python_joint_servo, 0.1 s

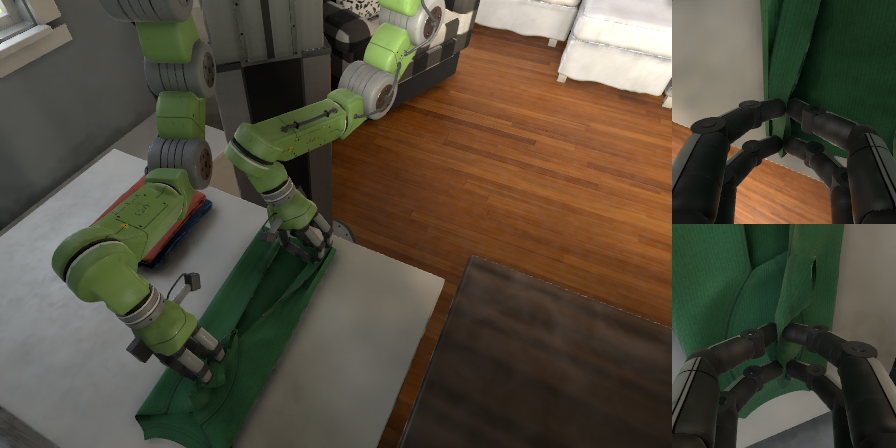R joints 21 -12 45 81 155 131 71, 505 -259 813, 27 30 -91, 62 67 41, 0, tips 18 -10 145, 18 6 143, -18 8 144, -18 -8 144. L joints -60 -34 73 64 101 140 -133, 325 -23 792, 28 31 -91, -61 -67 -42, 0, tips 18 8 144, 18 -6 143, -18 -8 144, -18 7 143. Torso joints 650. Base. Camera 828 -142 1490, -61 20 -76, 31 95 0
right.servo_j([0.366, -0.206, 0.785, 1.417, 2.713, 2.284, 1.247])
right.gripper.move(0.000)
right.move_thumb(0.018, -0.010, 0.145)
right.move_index(0.018, 0.006, 0.143)
right.move_middle(-0.018, 0.008, 0.144)
right.move_ring(-0.018, -0.008, 0.144)
left.servo_j([-1.045, -0.602, 1.275, 1.120, 1.768, 2.435, -2.322])
left.gripper.move(0.000)
left.move_thumb(0.018, 0.008, 0.144)
left.move_index(0.018, -0.006, 0.143)
left.move_middle(-0.018, -0.008, 0.144)
left.move_ring(-0.018, 0.007, 0.143)
torso.move(0.650)
base.move(0.000, 0.000, 0.000)

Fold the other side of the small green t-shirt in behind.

right.servo_j([0.394, -0.209, 0.748, 1.422, 2.775, 2.233, 1.250])
right.move_thumb(0.018, 0.010, 0.134)
right.move_index(0.018, -0.020, 0.128)
right.move_middle(-0.018, -0.020, 0.128)
right.move_ring(-0.018, 0.020, 0.127)
left.servo_j([-1.062, -0.591, 1.264, 1.107, 1.754, 2.433, -2.305])
left.move_thumb(0.018, -0.010, 0.134)
left.move_index(0.018, 0.019, 0.128)
left.move_middle(-0.018, 0.021, 0.127)
left.move_ring(-0.018, -0.020, 0.127)
